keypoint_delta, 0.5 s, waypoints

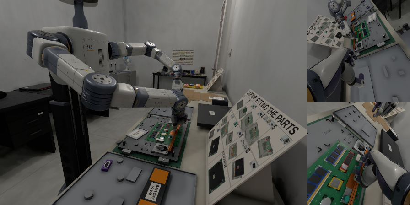R 124 372 714, -1 100 -2, 32 2 95, 2, tips 19 34 106, 18 58 107, 7 44 64, -10 42 58, -22 41 52. L 151 289 997, 0 100 0, 7 0 100, 34, tips 15 -13 109, 15 -80 110, 6 -44 75, -10 -40 66, -21 -39 60. Base. Camera 380, 1 30 95, 100 -3 0

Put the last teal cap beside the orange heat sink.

R500503499501501505498501496t500502499i500495498m500500500r500500500l501499501 L500500500500500495500500504t500500500i500500499m500500500r500500500l500500501 B500500500
